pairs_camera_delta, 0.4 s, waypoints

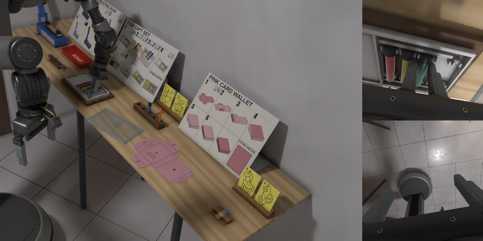R -393 75 1154, -11 79 60, -39 52 -76, 110. L -439 -164 2133, -31 85 43, 63 52 -57, 19. Base. Camera 1226, 11 -79 -60

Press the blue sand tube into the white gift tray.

R: position x=+0 y=+0 z=+0 | L: position x=+2 y=-9 z=-7 rotation rx=-0.2 ry=+0.0 rz=-0.1 grip=+10 | base forward=+0 left=+0 turn_left=+0.0
